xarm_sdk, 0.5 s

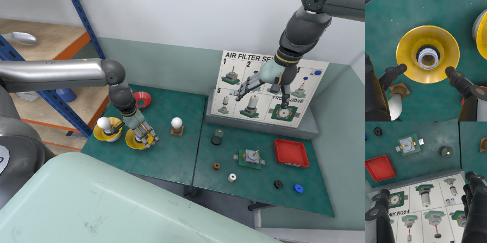R 556 -90 1112, 0 0 -100, 0 100 0, 126, tips 0 -75 145, 23 74 147, 0 74 147, -23 74 147. L 374 348 904, 0 0 -100, 32 95 0, 67, tips 0 43 145, 23 -97 134, 0 -41 146, -23 -102 129. Base. Camera 121 29 1494, 53 21 -82, 37 -93 0
right.set_servo_cartesian([556.3, -89.5, 1112.0, -179.8, -0.2, 180.0])
right.set_gripper_position(850)
right.move_thumb(0.0, -75.3, 145.1)
right.move_index(23.0, 73.7, 146.7)
right.move_middle(0.0, 73.7, 146.7)
right.move_ring(-23.0, 73.7, 146.7)
left.set_servo_cartesian([374.5, 347.6, 903.9, -179.9, 0.2, 161.4])
left.set_gripper_position(452)
left.move_thumb(0.0, 43.3, 145.0)
left.move_index(23.0, -97.3, 133.8)
left.move_middle(0.0, -41.4, 146.2)
left.move_ring(-23.0, -102.4, 129.4)
base.move(0.0, 0.0, 0.0)

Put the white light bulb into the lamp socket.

right.set_servo_cartesian([556.5, -89.4, 1113.0, -179.9, -0.2, 180.0])
right.move_index(23.0, 73.6, 146.8)
right.move_middle(0.0, 73.6, 146.8)
right.move_ring(-23.0, 73.6, 146.8)
left.set_servo_cartesian([403.7, 320.1, 934.3, -180.0, 0.0, 176.4])
left.set_gripper_position(478)
left.move_thumb(0.0, 45.0, 145.0)
left.move_index(23.0, -103.0, 128.4)
left.move_middle(0.0, -42.4, 146.2)
left.move_ring(-23.0, -102.3, 129.5)
base.move(0.1, 0.0, 0.0)
